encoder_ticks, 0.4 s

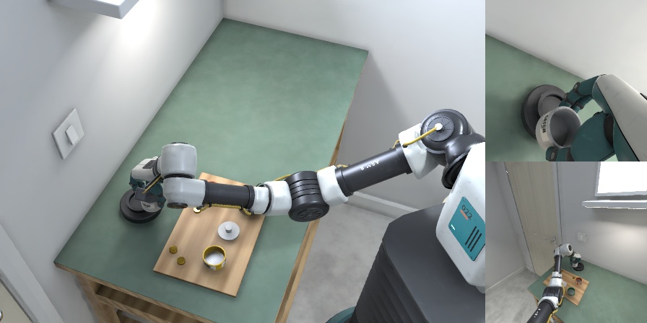R joints 53 13 64 -18 -89 44, 629 -426 85, 0 0 -100, 56 -83 0, 49, tips 15 13 125, 24 76 125, 6 76 126, -10 42 57, -22 42 51. Torso joints 329. Base. Camera 661 352 1103, -21 -61 -76, -95 32 1
2651,2197,2777,1840,1033,2548,49,15,13,125,24,76,125,6,76,126,-10,42,57,-22,42,51,329,0,0,2048

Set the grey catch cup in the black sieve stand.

2699,2249,2662,1942,1163,2419,34,16,27,124,23,69,124,6,69,124,-11,43,56,-21,41,52,329,0,0,2048
